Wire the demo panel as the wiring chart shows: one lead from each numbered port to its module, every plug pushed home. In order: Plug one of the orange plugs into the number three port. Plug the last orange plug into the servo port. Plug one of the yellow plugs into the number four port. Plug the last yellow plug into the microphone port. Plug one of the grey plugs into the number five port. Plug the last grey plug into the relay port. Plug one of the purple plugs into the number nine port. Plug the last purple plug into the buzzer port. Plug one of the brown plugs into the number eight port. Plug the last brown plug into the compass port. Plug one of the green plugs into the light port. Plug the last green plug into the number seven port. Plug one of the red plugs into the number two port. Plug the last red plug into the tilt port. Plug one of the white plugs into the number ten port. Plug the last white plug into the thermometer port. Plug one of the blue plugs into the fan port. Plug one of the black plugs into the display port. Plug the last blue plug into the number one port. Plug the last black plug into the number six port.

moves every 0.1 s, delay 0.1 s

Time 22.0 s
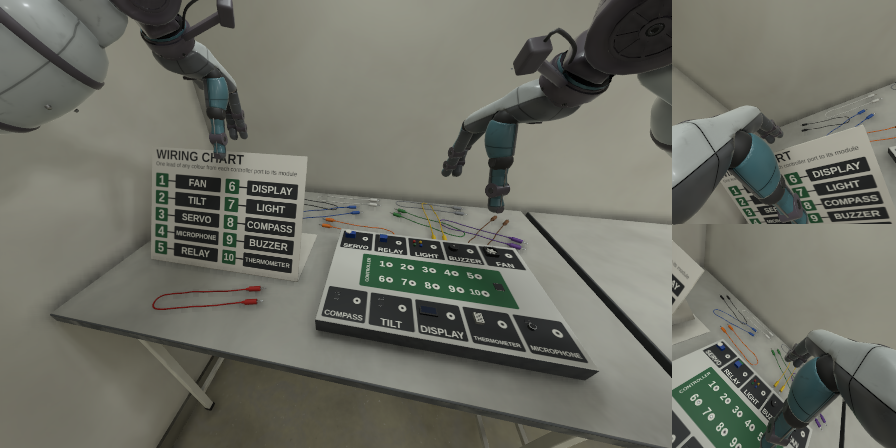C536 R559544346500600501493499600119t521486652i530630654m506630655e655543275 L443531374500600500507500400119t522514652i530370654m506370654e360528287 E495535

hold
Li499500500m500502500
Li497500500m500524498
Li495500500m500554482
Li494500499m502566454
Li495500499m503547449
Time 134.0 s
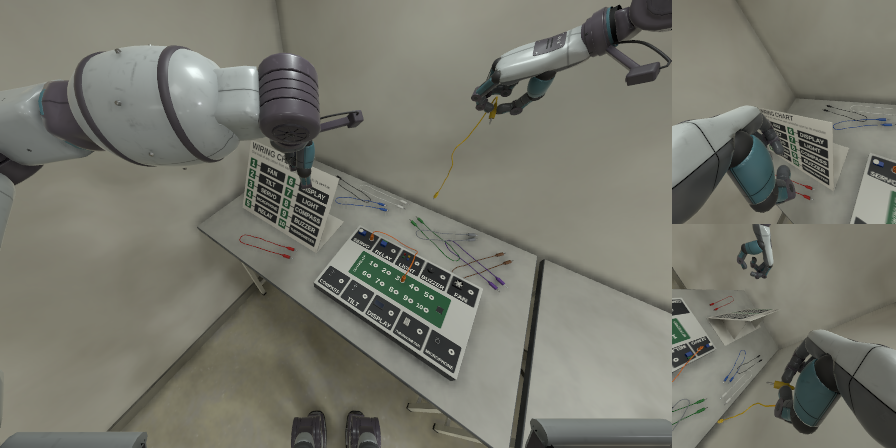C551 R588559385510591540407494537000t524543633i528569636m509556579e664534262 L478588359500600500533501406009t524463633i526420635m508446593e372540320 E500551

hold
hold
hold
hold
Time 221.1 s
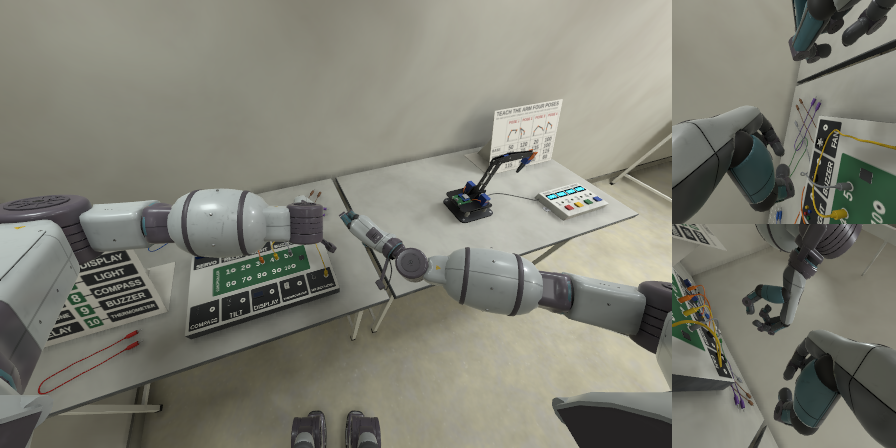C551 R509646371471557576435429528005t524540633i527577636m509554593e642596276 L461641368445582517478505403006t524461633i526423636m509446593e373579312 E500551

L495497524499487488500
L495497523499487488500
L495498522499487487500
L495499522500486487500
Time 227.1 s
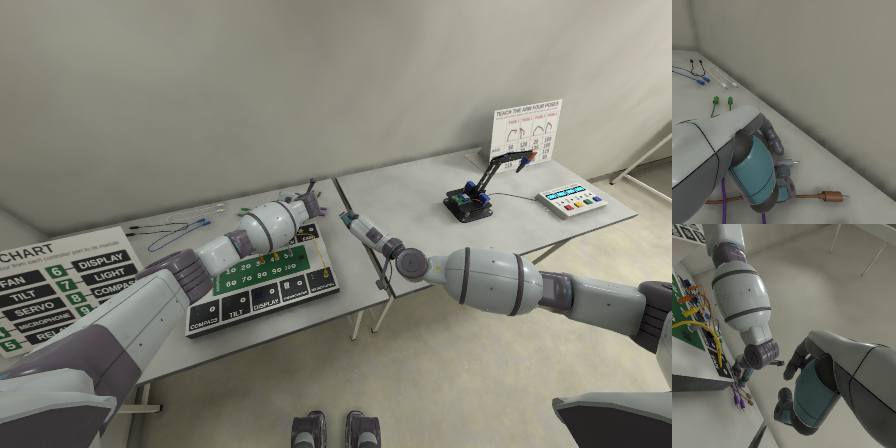C551 R509646371471557577435429528005t524540633i527577636m509554593e642596277 L453684438513574566598499481008t525462632i526421635m509446593e408618307 E500551

hold
Lt499497500i501505500
Li501505500
Lt498497500i500505500
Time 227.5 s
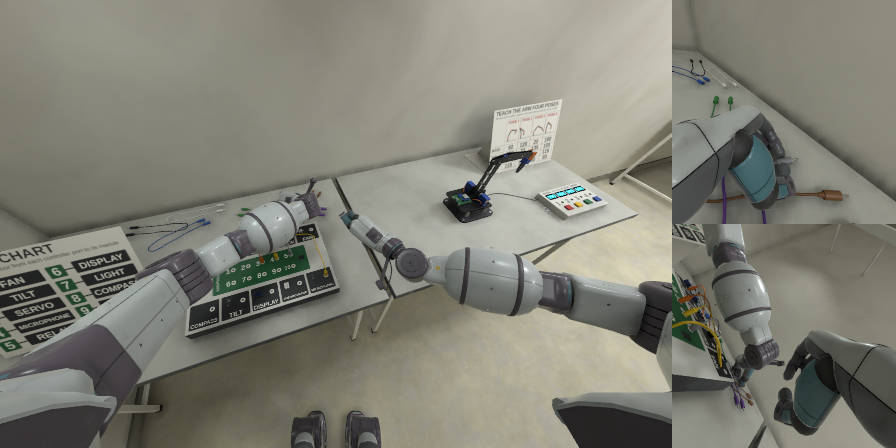C551 R509646371471557577435429528005t524540633i527577636m509554593e642596277 L453684438513574566598499481003t526459633i527426635m509446593e408618307 E500551

Lt498497500i500505500
Lt498499499i500502499
Lt499494498i501506497m500500497
Lt500490496i502509495m500501496
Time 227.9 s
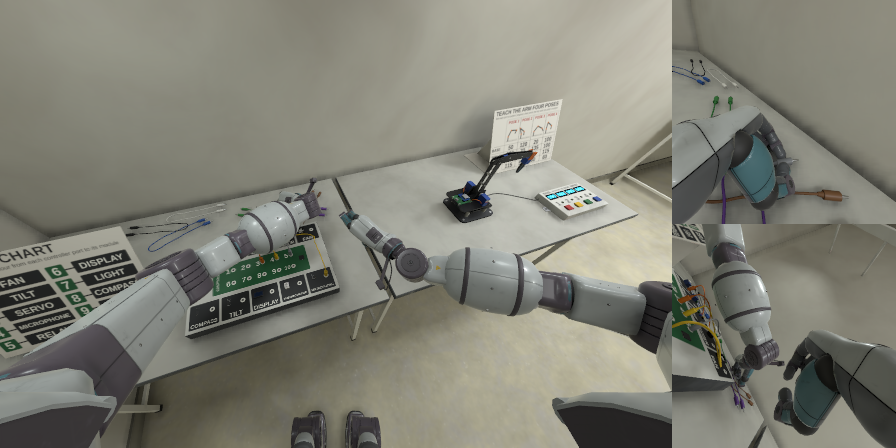C551 R509646371471557577435429528005t524540633i527577636m509554593e642596277 L453684438513574566598499481000t526458633i527430636m509446593e408618307 E500551

L500501500t500489496i502510495m500500496
L499497500m500500496
L499491501m500500496
L500483501t500491496i501508496m500500496
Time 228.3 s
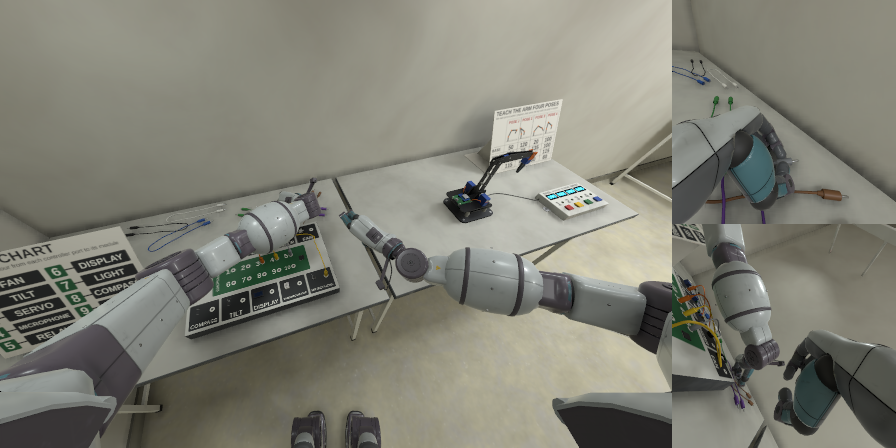C551 R509646371471557576435429528005t524540633i527577636m509554593e642596276 L453684438513574565598499481000t525457633i528432635m509446588e408618307 E500551

L501479500t500494498i501505498m500500496e493492503
L500477499t500495498m500500496e492492503
L499481500m500500496e493493502
L500489500m500499497e496497501
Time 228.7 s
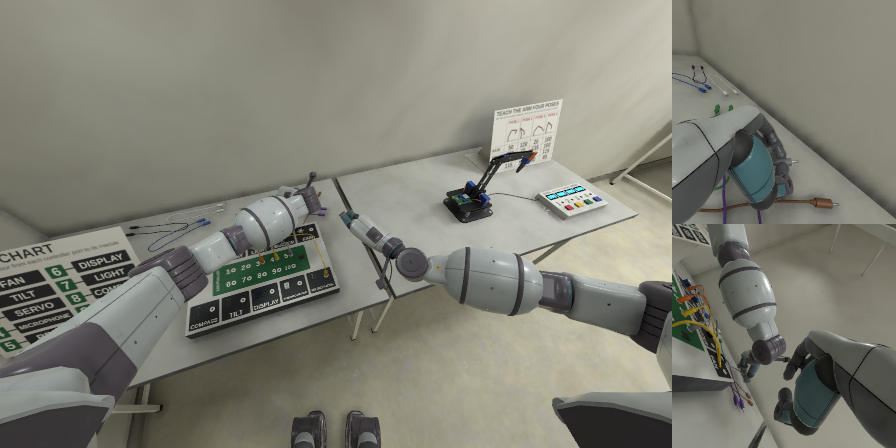C551 R509646371471557577435429528005t524540633i527577636m509554593e642596276 L453676438513574566598500481000t524457633i528431635m509446582e405616308 E500551

L501496500m500499498e499499501
hold
hold
hold
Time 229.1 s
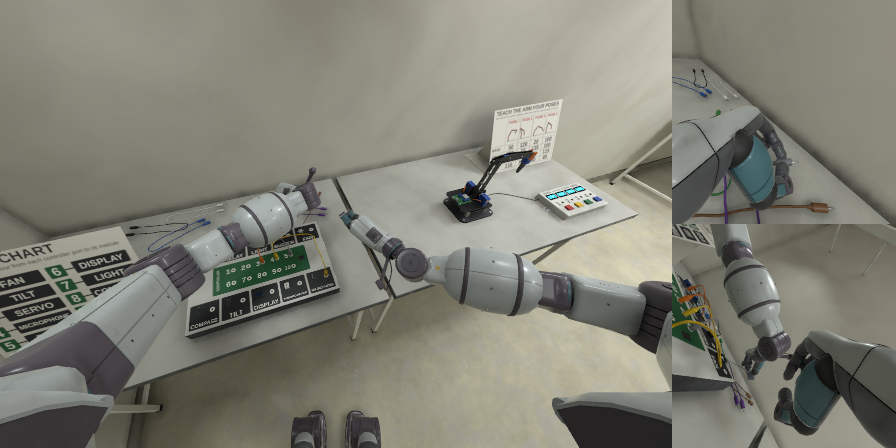C551 R509646371471557577435429528005t524540633i527577636m509554593e642596276 L453673438513574566598500481000t524457633i528431635m509445579e404615308 E500551

hold
hold
L497484495496505501500
L493469490491510502500
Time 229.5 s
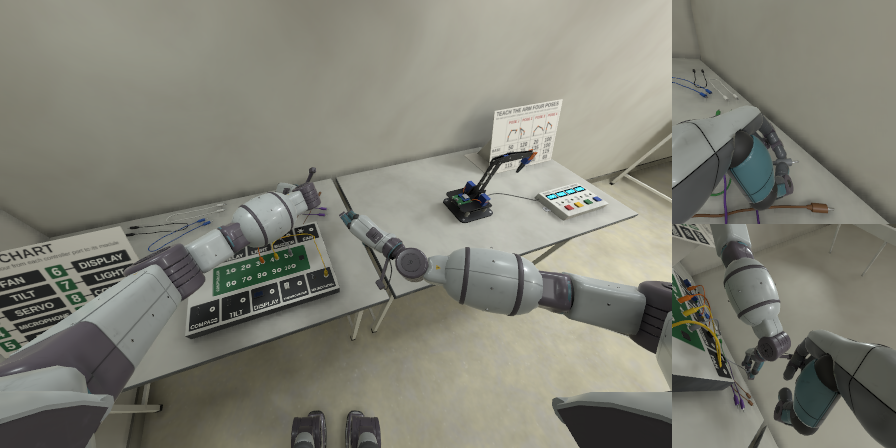C551 R509646371471557577435429528005t524540633i527577636m509554593e642596276 L453673438513574566598500481000t524457633i528431635m509445579e404615308 E500551

L489461488488512503500m500499499e464476501
L490467486487513504500t501493497i501506497e467475501
L489474484487514505500t501492497i501507497e469477499
L488478482487514505500t501491496i501508496
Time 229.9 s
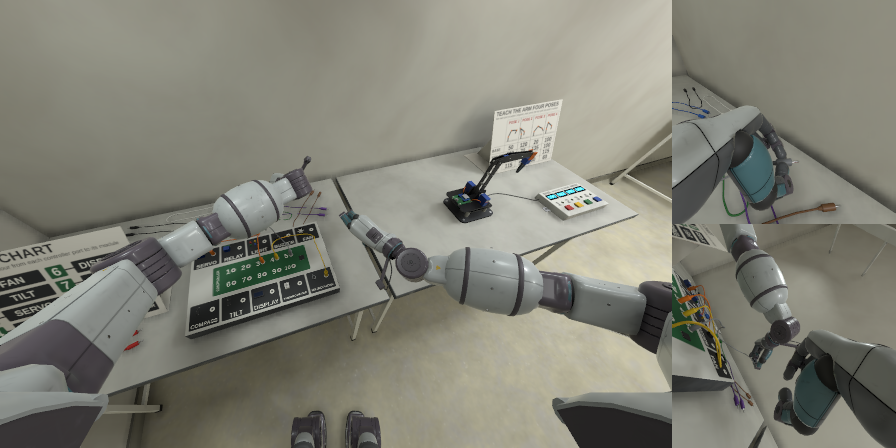C551 R509646371471557576435429528005t524540633i527577636m509554593e642596276 L450660433518583552594501466000t524457633i528431635m509444578e392608308 E500551

L487484480487513506500i501509495
L486487479487513507500t502490495i502510494
L486490479487514507500
L486492480488514507500t502489495
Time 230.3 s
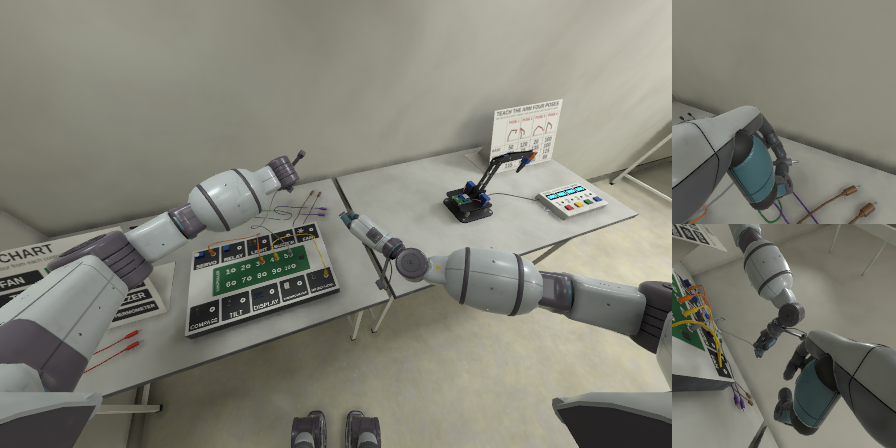C551 R509646371471557576435429528005t524540633i527577636m509554593e642596276 L445653424518592534586502449000t524457633i527431635m509444578e381600306 E500551

L487494480489514508500e480481496
L487494481489513509500
L487495481489513510500
L488496481490513510500
